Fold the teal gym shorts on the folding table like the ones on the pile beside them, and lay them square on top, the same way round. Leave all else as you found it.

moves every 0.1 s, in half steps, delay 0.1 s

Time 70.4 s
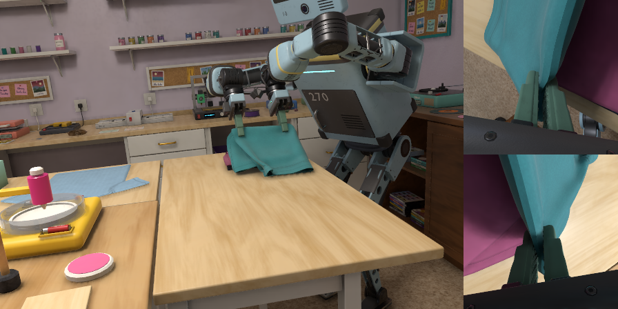C513 R503557563509586449515449416008e480518665 L539557569509586449485551584007e569483534

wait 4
R499502506 L499502504498500500500
R500504510498498502500 L498504510
R498506512 L497506514496498499500
R497506514498500500500 L499506514
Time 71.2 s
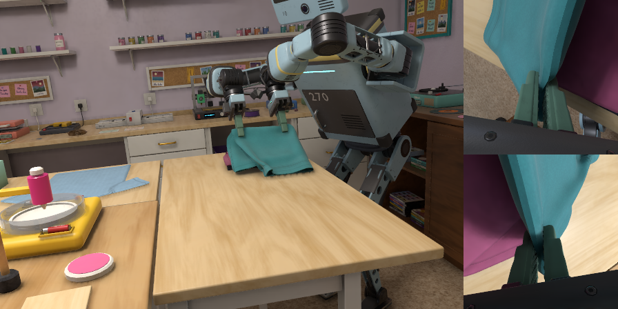C513 R503557563509585449516448416008e480519666 L538557570509585449485552584007e568483535

R499508514496500499500 L499506514498500500500
R499508516496500499500 L499508516496500499500
R498510518496500499500 L498510518496500499500
R498510518496500499500 L498510518496500499500
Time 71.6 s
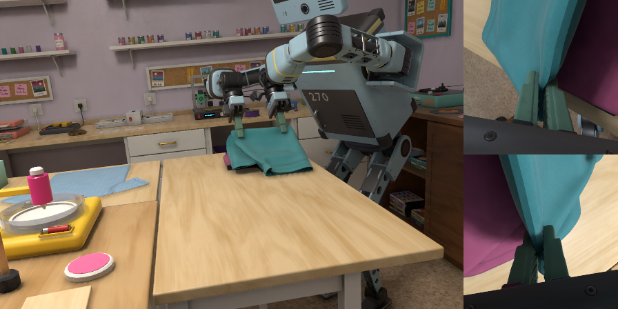C513 R502559566509584447515446417008e479520671 L538559572510584447485554583007e566484539

R496510520496500499500 L498510518496500499500
R496510520496500499500 L498510520496500499500
R498512522496500499500 L498510522496500499500
R498512522496500501500 L498512520496500499500
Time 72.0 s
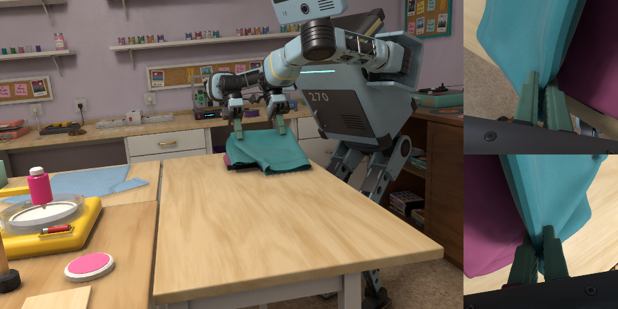C513 R502561571510583445514444419008e479523676 L537561577510582444485557581007e562486544

R498512520496500501500 L498512520496500499500
R498512520496498499500 L498512520496500499500
R496512520496498499500 L498512522
R496512520496500499500 L498512520496500501500
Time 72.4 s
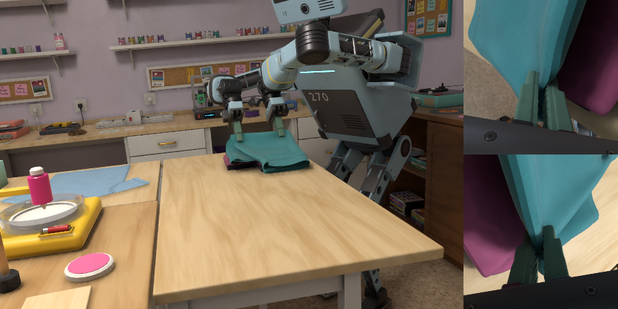C513 R501564575510581442514441420008e479525682 L537564581511581442486559580007e559488549

R498512520496500499500 L498512518
R498512520 L498512518498500500500e491518515
R497510516498500500500e500496520 L498510518498500500500e489528512
R497510516498500500500e502498521 L497510516496500499500e491528513
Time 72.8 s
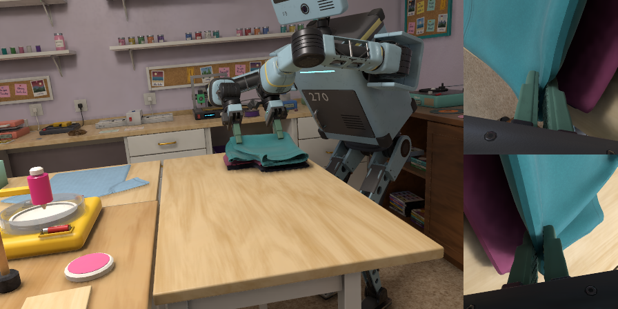C513 R501566579511579440514439422008e479527688 L536567586511579440486561578007e557491553

R497508514496500499500e504504521 L499510514e492526511
R499510514e503506517 L500508512498500500500e496526507
R498508512 L500508510498500500500e495526507
R498506508 L500506510e497520504
